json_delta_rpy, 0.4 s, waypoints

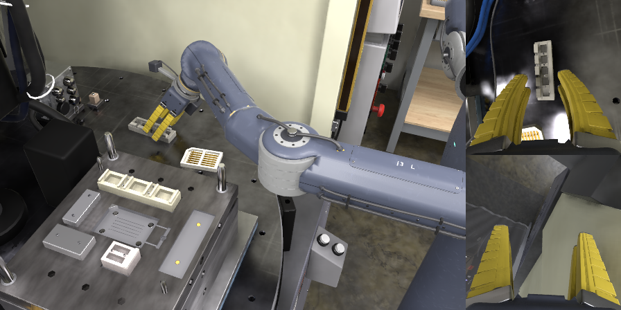R 429 -639 344, 0 0 -100, 0 100 0, 110. L 755 -227 32, 53 -10 -84, -37 -92 -12, 54. Camera 533 632 750, 3 -73 -69, -100 -4 0

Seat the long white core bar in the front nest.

{"right": {"position": {"x": -0.1, "y": 0.0, "z": 0.0}}, "left": {"position": {"x": 21.4, "y": -9.9, "z": 21.4}, "rotation": {"roll": -3.9, "pitch": 3.0, "yaw": -3.4}}}
